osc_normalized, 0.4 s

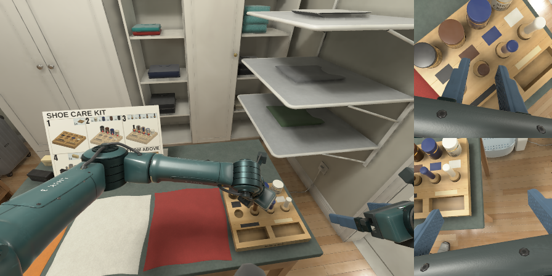R 422 -294 1015, 55 27 -79, 45 -89 0, 110. L 463 -65 947, 40 -26 -88, -54 -84 0, 34. Base. Head 12 38. Camera 114 18 1436, 77 16 -62, 21 -98 0

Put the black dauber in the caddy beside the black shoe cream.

[0.000, 0.000, 0.000, 0.000, 0.000, 0.000, -1.00, 0.248, 0.363, 0.053, 0.009, 0.016, 0.169, 0.38, 0.000, 0.000, 0.000, 0.000, 0.000]
